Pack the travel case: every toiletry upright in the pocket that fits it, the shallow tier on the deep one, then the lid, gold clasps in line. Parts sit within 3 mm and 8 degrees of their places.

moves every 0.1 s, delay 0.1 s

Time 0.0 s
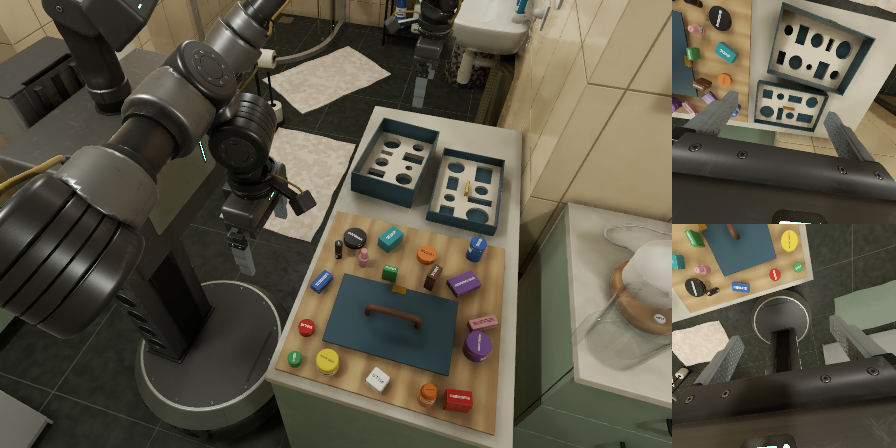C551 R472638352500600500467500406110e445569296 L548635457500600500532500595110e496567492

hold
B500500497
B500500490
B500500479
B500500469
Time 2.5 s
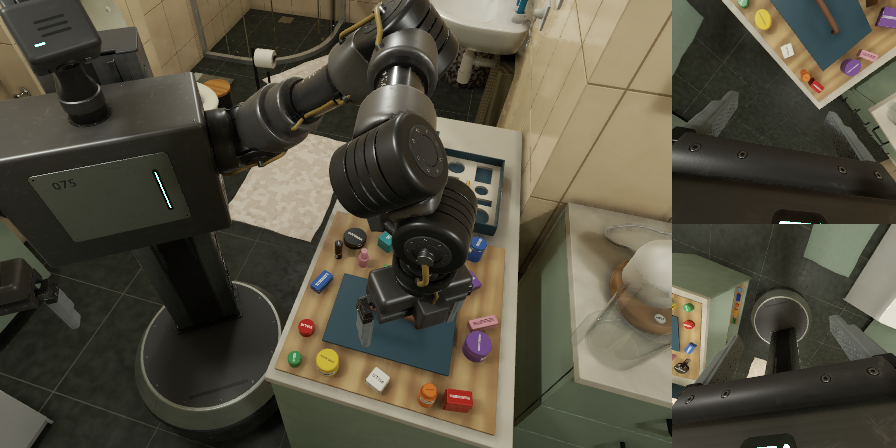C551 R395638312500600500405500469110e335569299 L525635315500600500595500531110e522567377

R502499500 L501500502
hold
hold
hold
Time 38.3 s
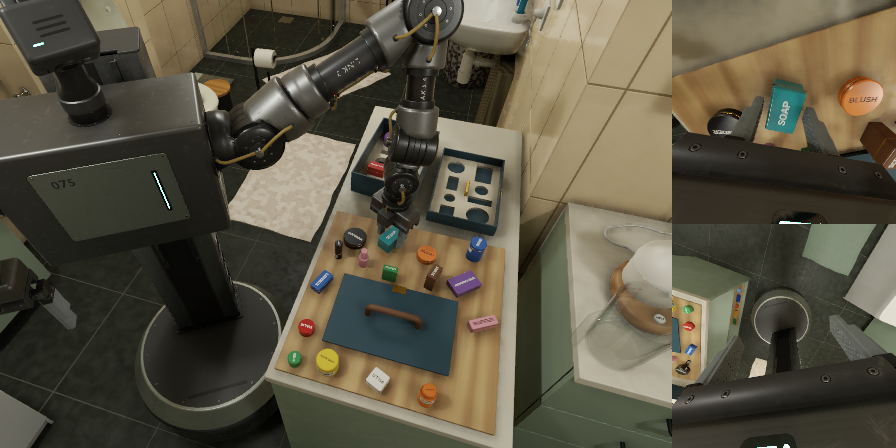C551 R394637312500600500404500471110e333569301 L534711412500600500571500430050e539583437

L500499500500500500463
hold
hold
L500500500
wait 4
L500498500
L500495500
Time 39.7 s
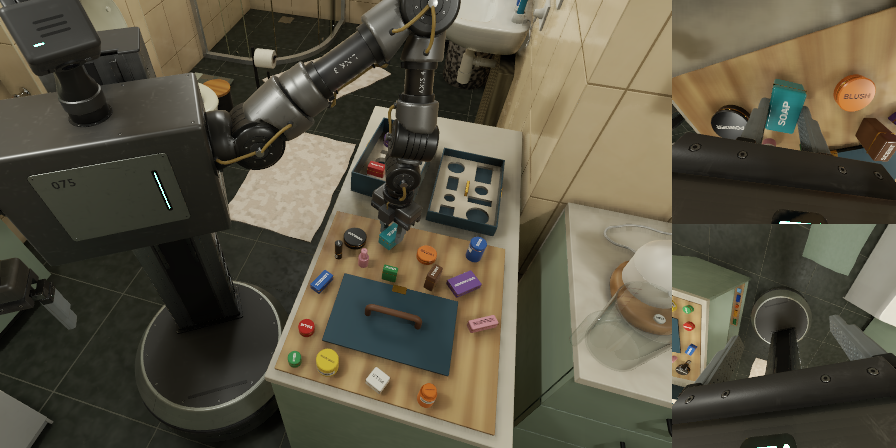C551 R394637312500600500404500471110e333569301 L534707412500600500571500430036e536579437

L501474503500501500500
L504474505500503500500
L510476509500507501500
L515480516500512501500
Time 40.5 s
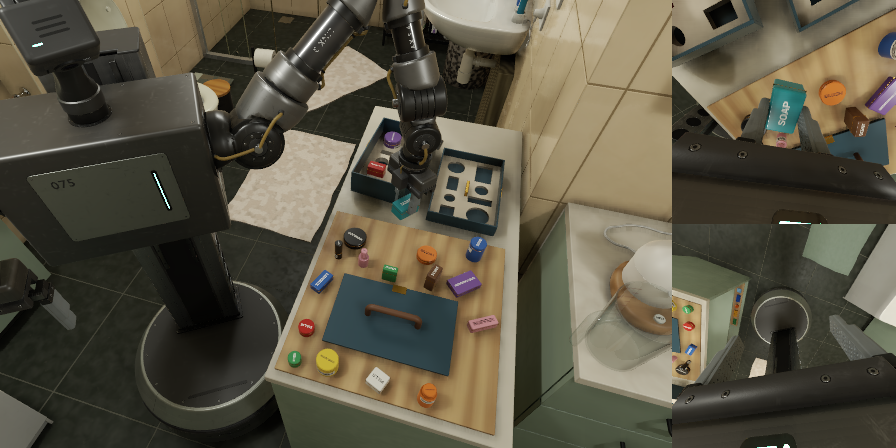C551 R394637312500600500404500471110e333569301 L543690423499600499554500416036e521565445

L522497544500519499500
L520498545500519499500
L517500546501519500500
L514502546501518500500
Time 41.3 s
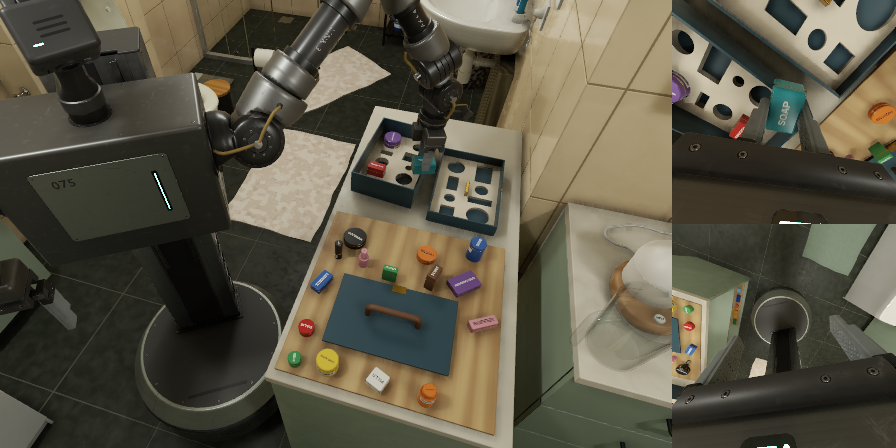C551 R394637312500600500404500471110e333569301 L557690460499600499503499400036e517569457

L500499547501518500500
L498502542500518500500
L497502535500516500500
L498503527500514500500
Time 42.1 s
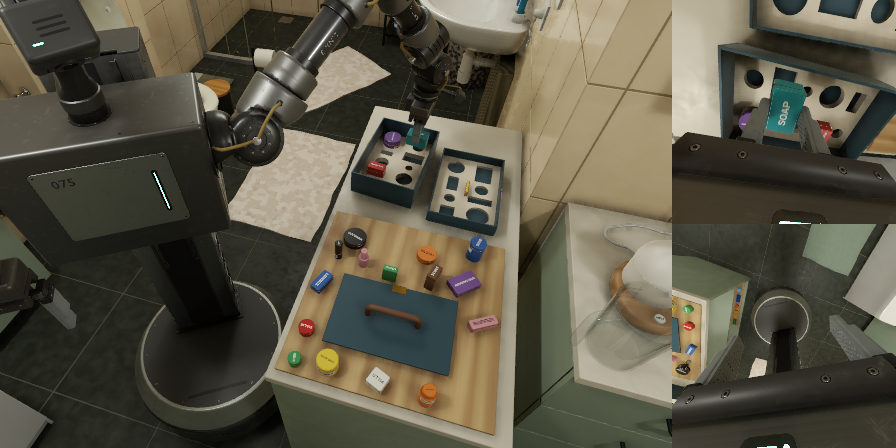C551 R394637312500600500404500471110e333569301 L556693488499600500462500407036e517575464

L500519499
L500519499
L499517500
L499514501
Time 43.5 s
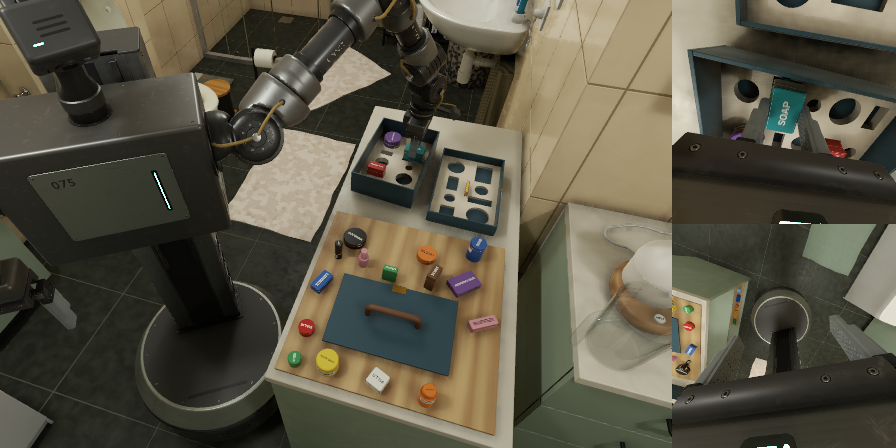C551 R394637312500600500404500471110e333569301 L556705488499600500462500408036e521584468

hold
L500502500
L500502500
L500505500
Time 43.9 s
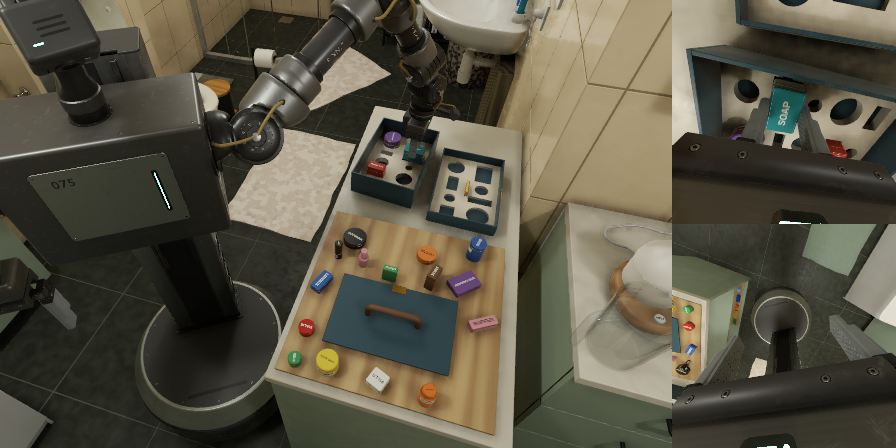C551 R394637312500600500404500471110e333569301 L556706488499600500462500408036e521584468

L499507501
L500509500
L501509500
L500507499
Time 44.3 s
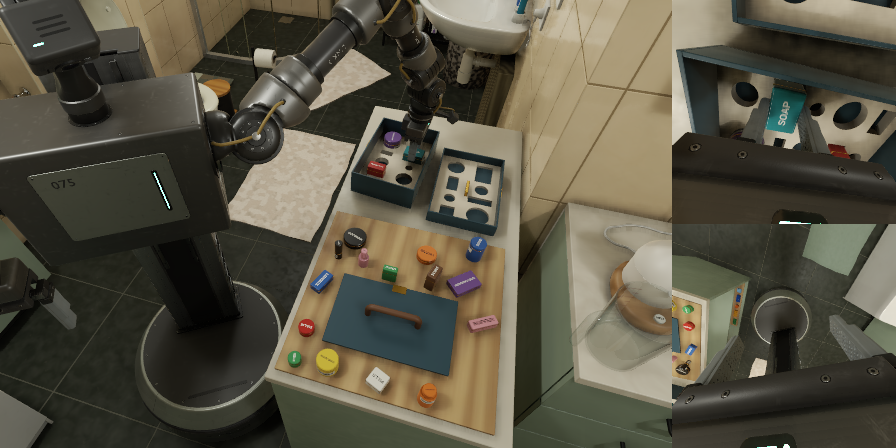C551 R394637312500600500404500471110e333569301 L556709488499600500462500408036e522587469

L499504499501500500500
hold
hold
L499501500
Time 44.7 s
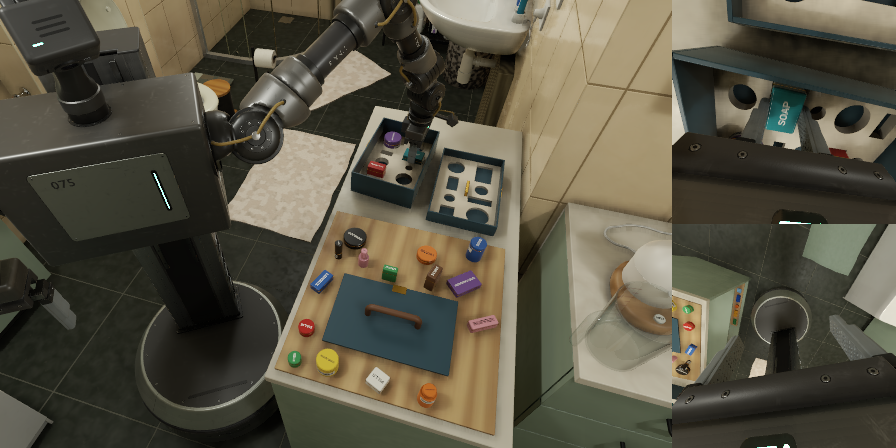C551 R394637312500600500404500471110e333569301 L556711488500600501462500408036e523588469

hold
hold
L499501500500500501514
L500501500500500501506
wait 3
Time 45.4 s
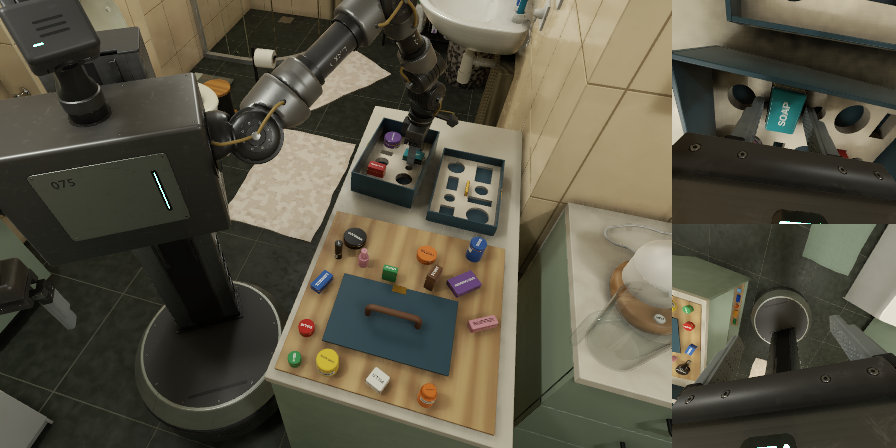C551 R394637312500600500404500471110e333569301 L556711488499600500462500408050e523588469

hold
hold
hold
hold
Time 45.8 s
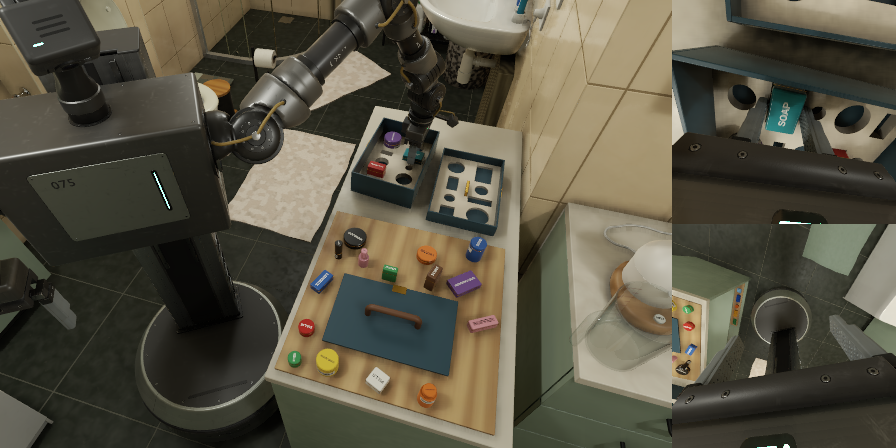C551 R394637312500600500404500471110e333569301 L556711488499600500462500408042e523588468

L499498500
L499495501
L499490501
L499485501
L499480500
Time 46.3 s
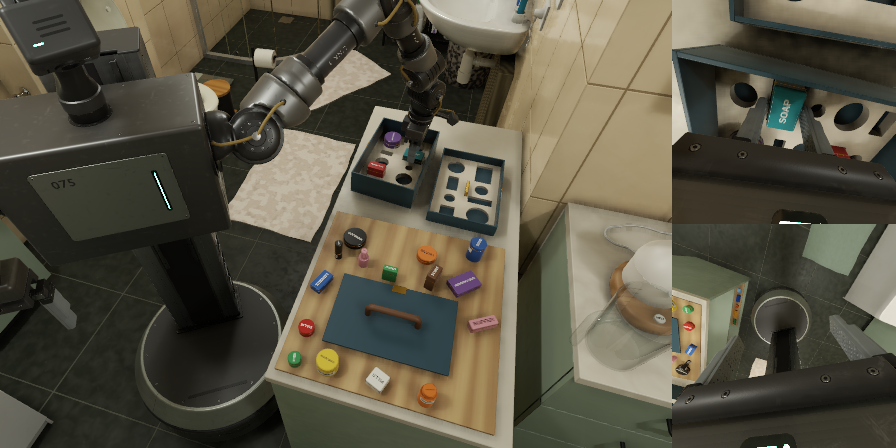C551 R394637312500600500404500471110e333569301 L556710488499600500462500408042e523587468

L499478500
L500477501
L500478501
L500480501
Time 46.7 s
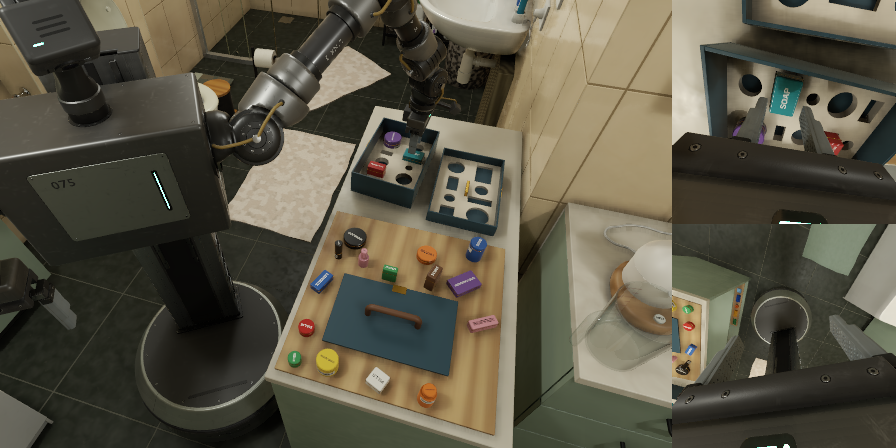C551 R394637312500600500404500471110e333569301 L556700489499600500462500408042e520580466

L499483500
L500488498
L502493494
L504497487500499500500
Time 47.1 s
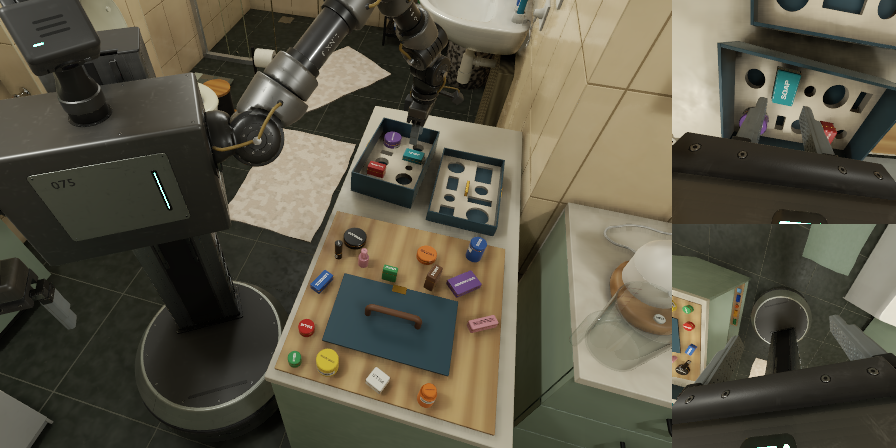C551 R394637312500600500404500471110e333569301 L555693488499600500462500408042e517575464

L506499480500499500487
L509500469500499500500
L509501460
L508501454500499499500
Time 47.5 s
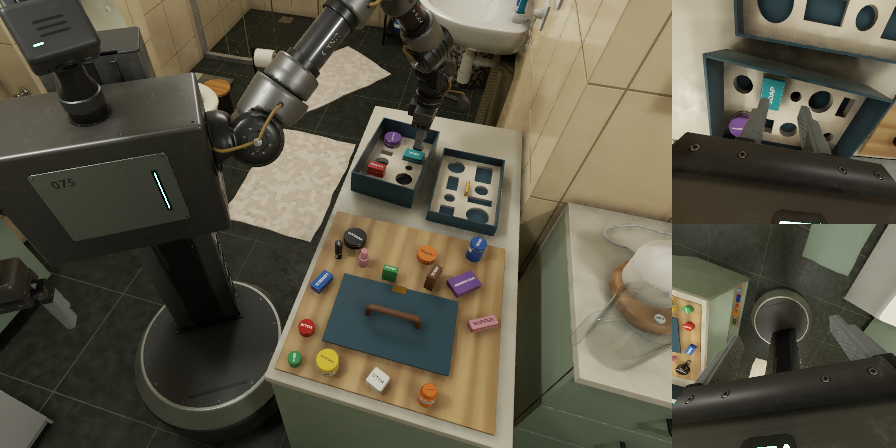C551 R394637312500600500404500471110e333569301 L557692482499600500463500407037e519574460

L506501451
L504500450499499500500
L502499450
L501498451500499500500
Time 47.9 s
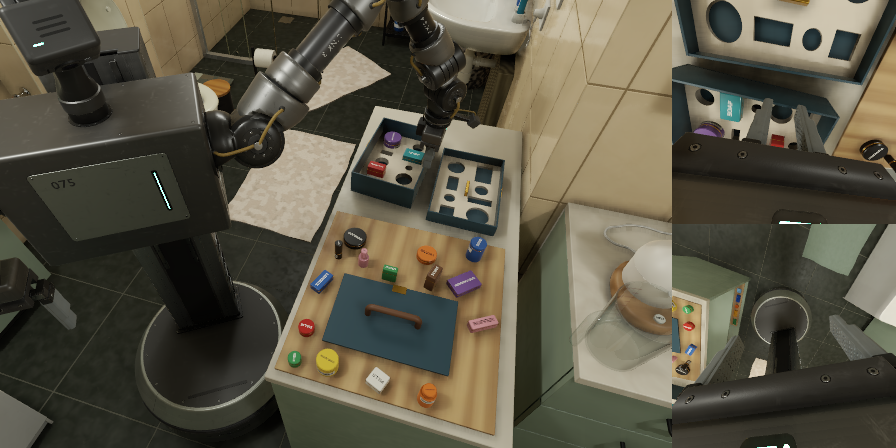C551 R394637312500600500404500471110e333569301 L561693460499600500464500407029e522571453

L499499451500498500500
L496499452
L493499452
L490498452500499500500
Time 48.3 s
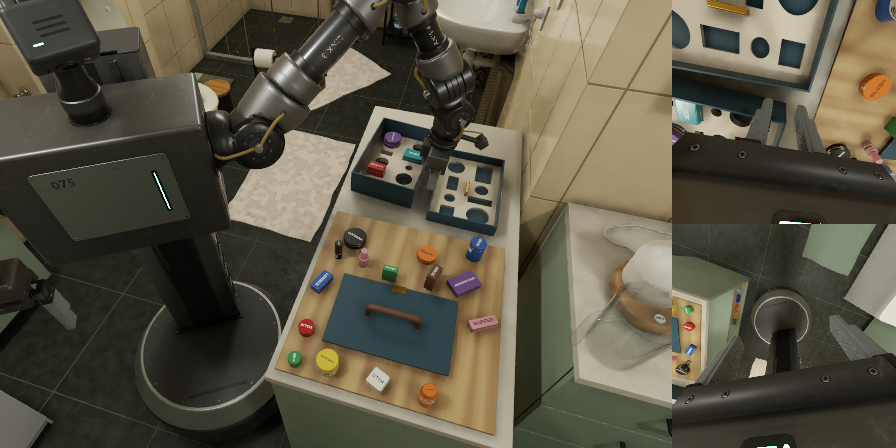C551 R394637312500600500404500471110e333569301 L561692442499600501466500406029e525569446

L489498451
L486499453499499500500
L482500456499499500500
L479500456
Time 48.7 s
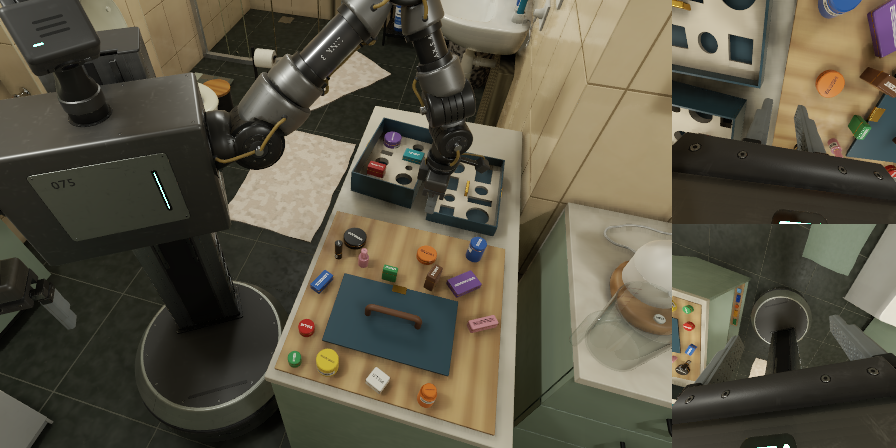C551 R394637312500600500404500471110e333569301 L557692422500600501467501406029e527568439

L476500457500499500500e506498476
L474501458
L473502461500499500500
L472501464499499500500
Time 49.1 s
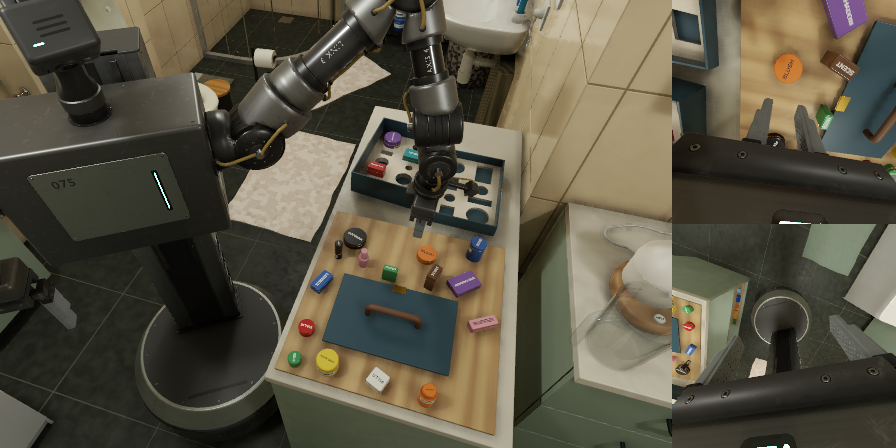C551 R394637312500600500404500471110e333569301 L547692402500600501469501405029e530567429

L472500469499499500500
L475500475
L479503482500499500500e506505486
L487509489e512514496
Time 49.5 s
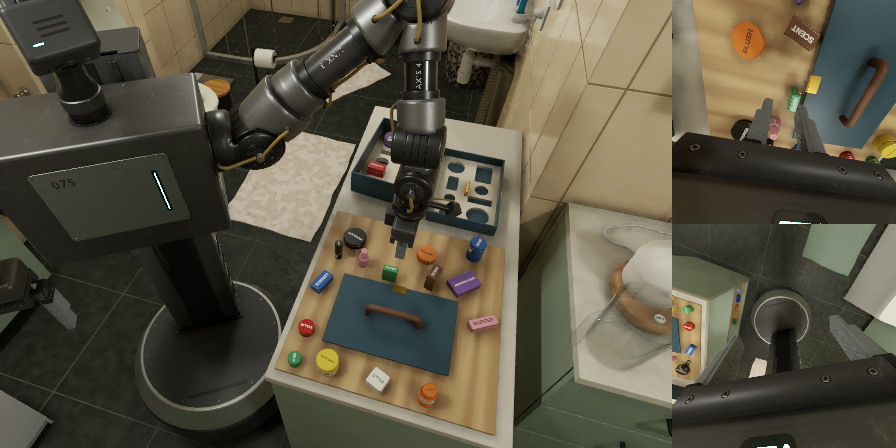C551 R394637312500600500404500471110e333569301 L535692388500600500470500405029e532568420

L493514495e515518499
L498519498e516520496
L499522500e516521494
L500524500e516523494
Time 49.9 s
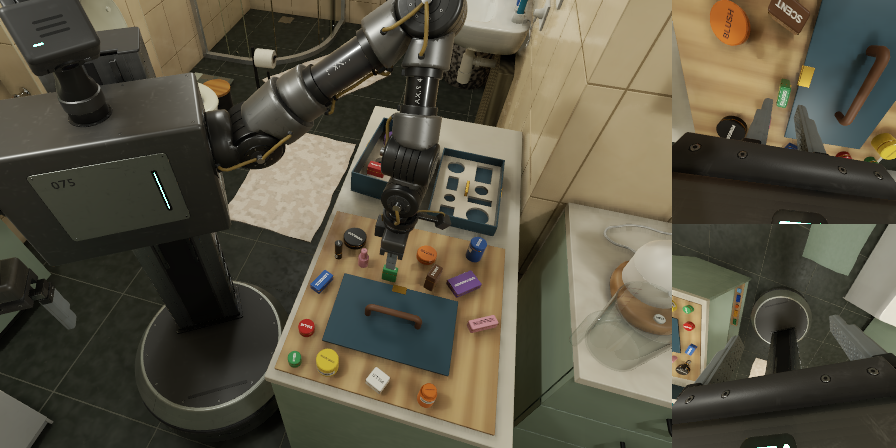C551 R394637312500600500404500471110e333569301 L532698385500600500471500404029e537574417

L501524500e515523495
L501521500
L500516500
L499510501
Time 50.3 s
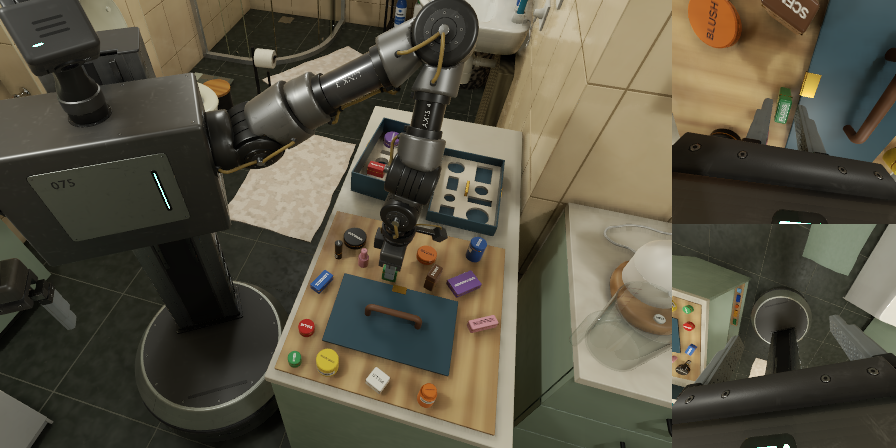C551 R394637312500600500404500471110e333569301 L532706385500600500470500404029e544584415

L499505501
hold
hold
hold
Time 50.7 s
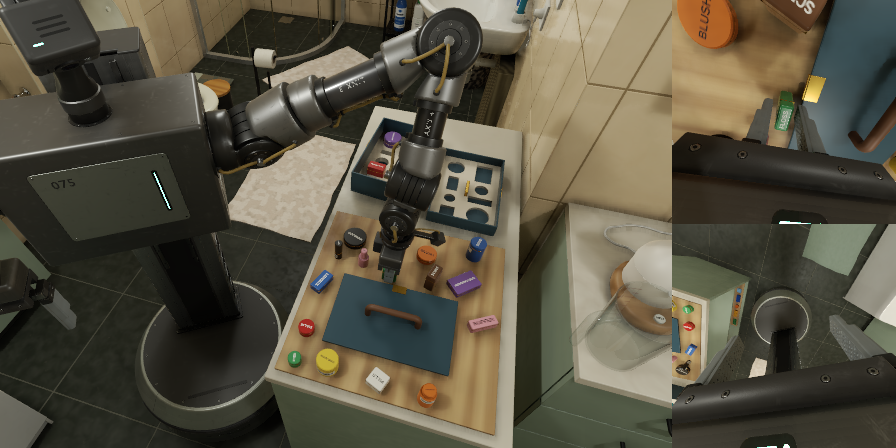C551 R394637312500600500404500471110e333569301 L532710386500600500470500404029e545587415

L500500500500500500471
hold
hold
hold
hold
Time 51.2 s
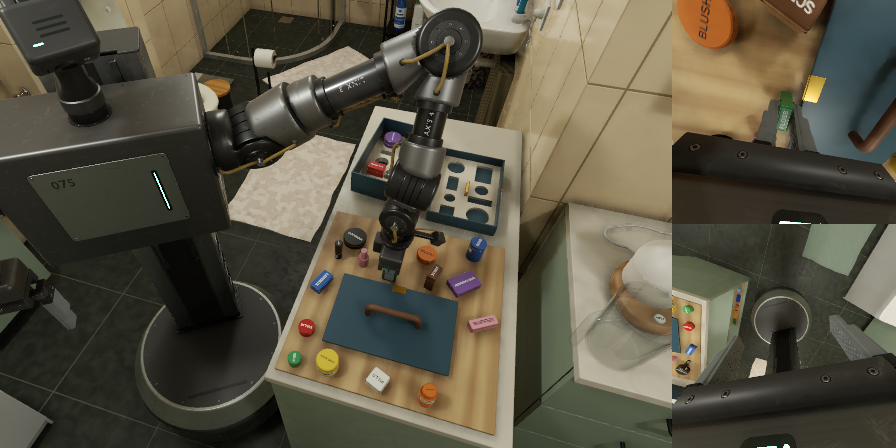C551 R394637312500600500404500471110e333569301 L532710386500600500471500404015e545587415

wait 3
L500498500
L499495500
L499489500
L499483500
L499477500
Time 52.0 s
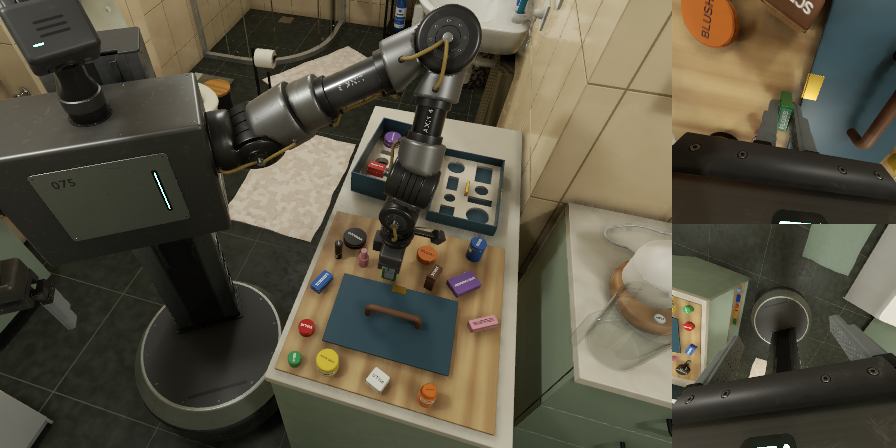C551 R394637312500600500404500471110e333569301 L532709386500600500470500404015e544585415

L499475500
L501474502
L504474504e481475511
L510476510e481477516
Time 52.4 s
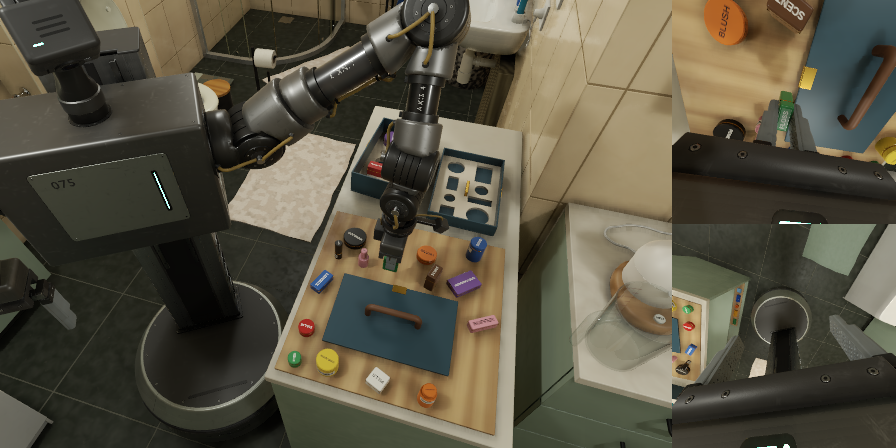C551 R394637312500600500404500471110e333569301 L531700386500600500471500404015e538575418

L515480516e482482522
L520487525500501500500e486490528
L523494533e489495529
L525498540500501500500e490498530
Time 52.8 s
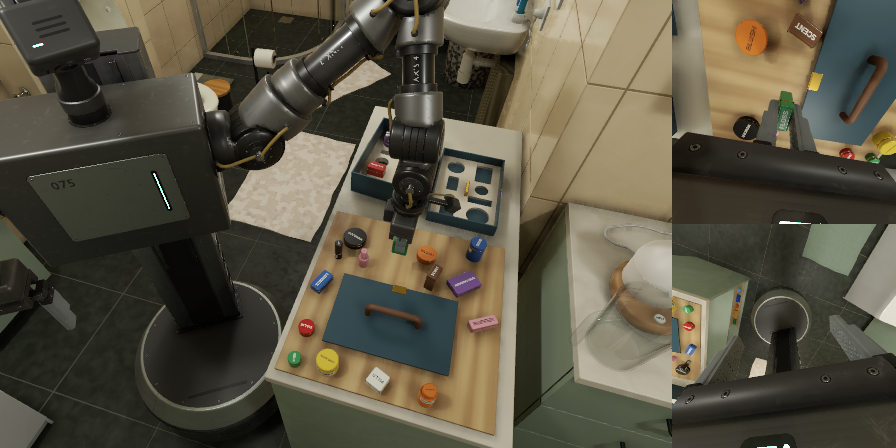C551 R394638312500600500404500471110e333569301 L536690391500600500470500405015e531568427

L524501545500501500500e490500529
L520501546501501500500
L517499546501501500500
L513499549501501500500
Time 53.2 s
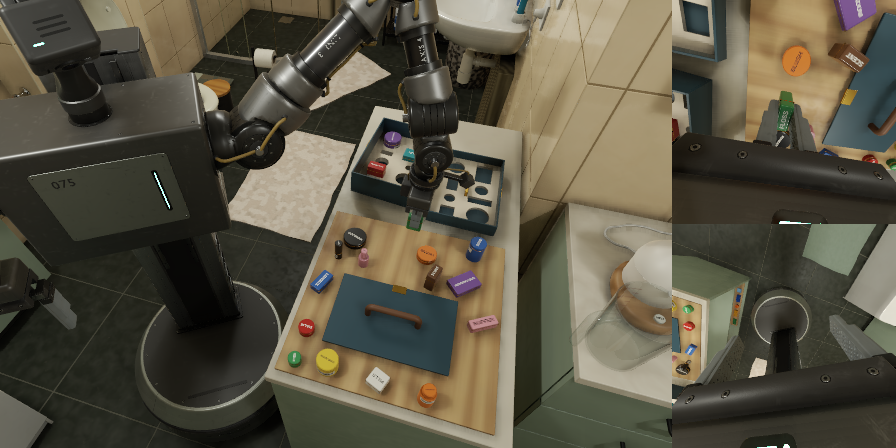C551 R394637312500600500404500471110e333569301 L547690410500600500469500405015e526568439

L509499552500501499500
L506500552500501499500
L504499552501501500500
L502498551501502500500
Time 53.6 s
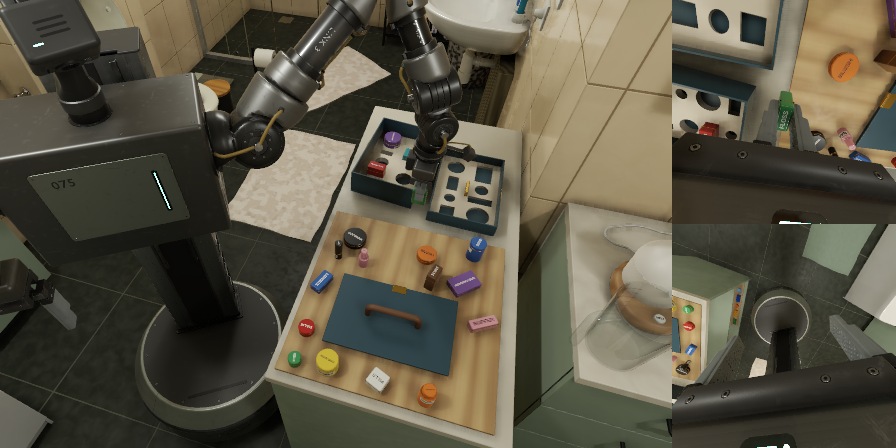C551 R394637312500600500404500471110e333569301 L551690431500600500467500406015e520567450

L501498552
L499499551500501500500
L496499552
L493499551500501500500
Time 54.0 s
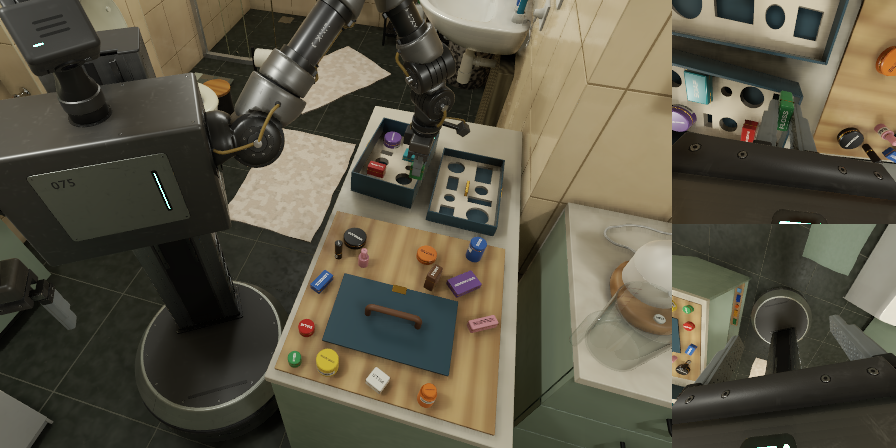C551 R394637312500600500404500471110e333569301 L551689450500600500465500406015e514567459

L489499551
L486500551501501500500
L483501548501501500500e493500505
L482501543501501500500e501497496
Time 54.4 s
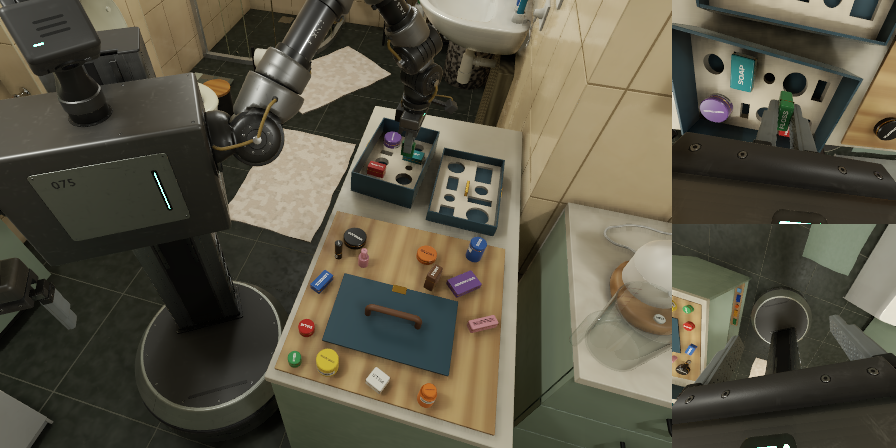C551 R394637312500600500404500471110e333569301 L548689472500600500464500407015e507569466

L483501537501501500500e505498493
L484502529500501500500e505501497
L486503523500501500500e501503503
L490507515e500505507
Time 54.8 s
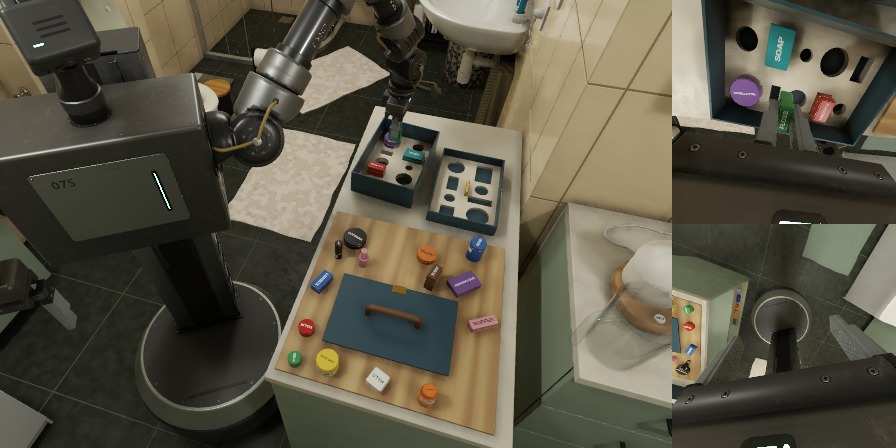C551 R394637312500600500404500471110e333569301 L541690489500600501463501407015e508568465

L494511508e501508507
L497516502
L499519499
L500520499
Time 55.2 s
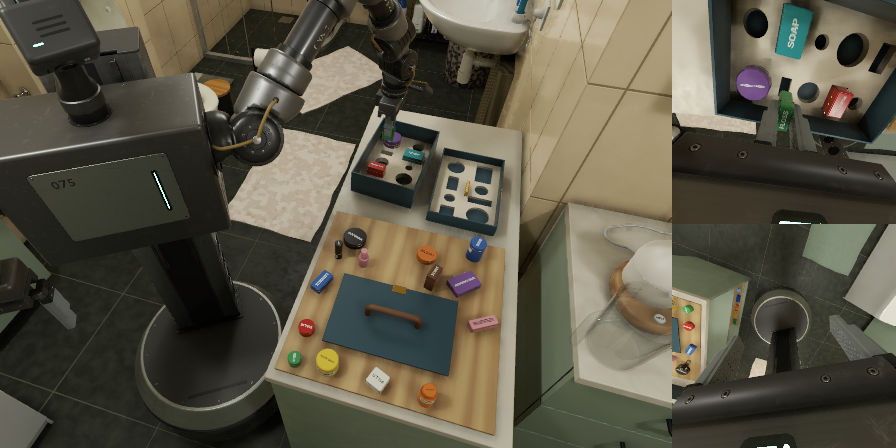C551 R394637312500600500404500471110e333569301 L537694494500600500462500407015e509572468

L501520500
L501517500
L500514499
L499509500
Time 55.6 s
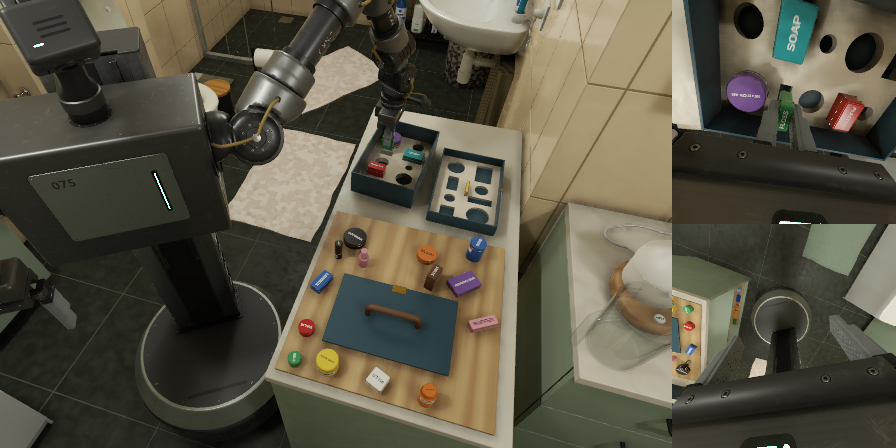C551 R394637312500600500404500471110e333569301 L537703494500600500462500408015e512577471

L499505500
hold
L500500500
hold
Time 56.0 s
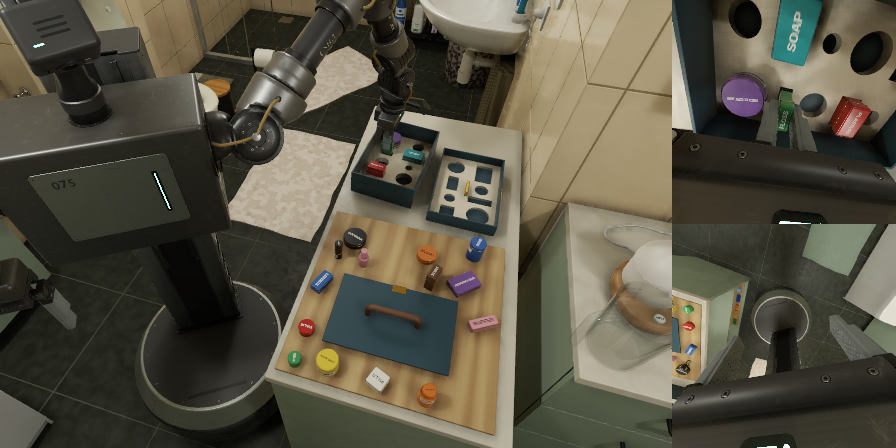C551 R394637312500600500404500471110e333569301 L537705494500600500462500407015e513579472

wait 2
L500500500500500499500
L500501500
L500502500
L500505499
L500507500
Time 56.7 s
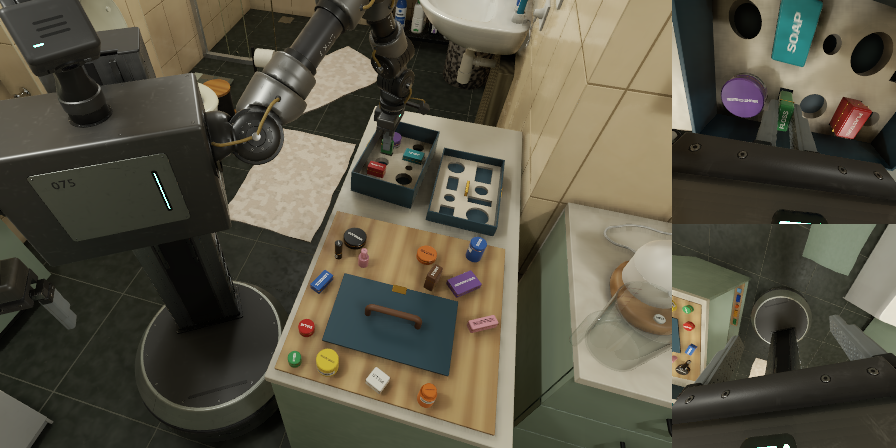C551 R394637312500600500404500471110e333569301 L537706494501600500462501407015e513580472

L500509500
L500509501
L500507500
L501504500
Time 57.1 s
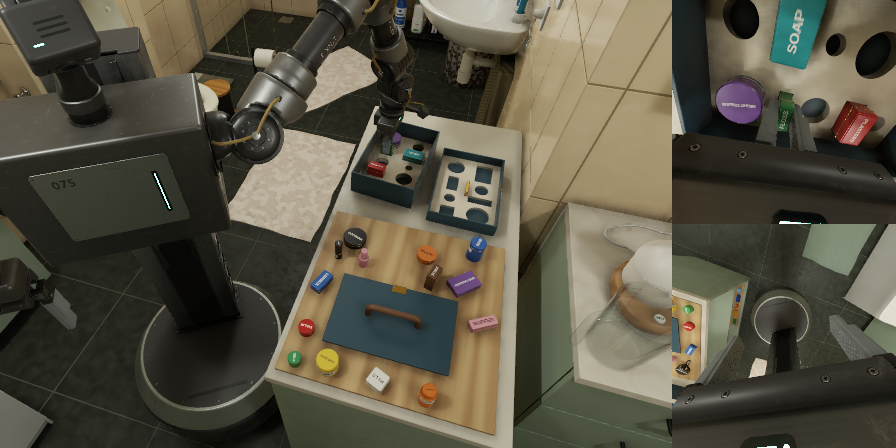C551 R394637312500600500404500471110e333569301 L537709494501600500462501407015e514582473

L500502500
hold
hold
hold
L500500500500500500514
